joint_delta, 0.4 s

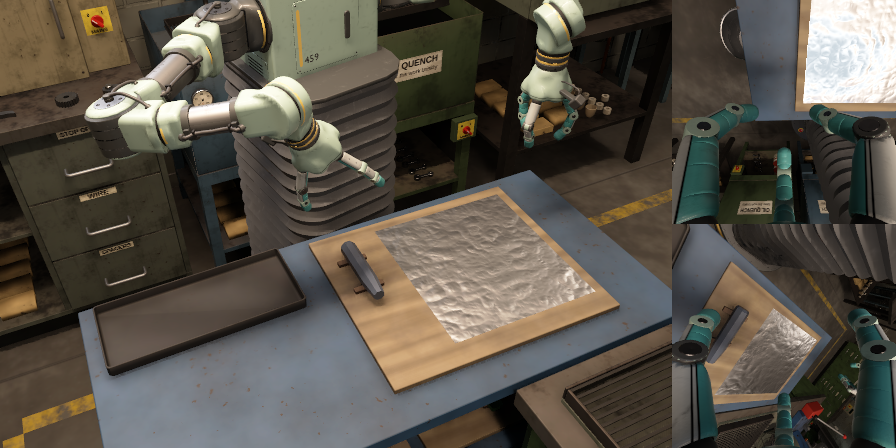R joints 88 57 -77 109 -90 98 113, 422 -187 215, -17 52 -84, 5 85 52, 142, tips 0 -82 147, 71 41 147, -71 41 147. L joints 102 45 -98 100 -116 108 -51, 505 246 182, 0 0 -100, 33 -94 0, 64, tips 0 40 146, 35 -20 147, -34 -20 147. Torso joints 380. Camera 1253 -711 921, -65 40 -64, 55 83 -4

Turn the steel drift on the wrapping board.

R614394314472458445619500i500500500m500500500 L505500498500503500499501t500500500i500499500m499500500 T498
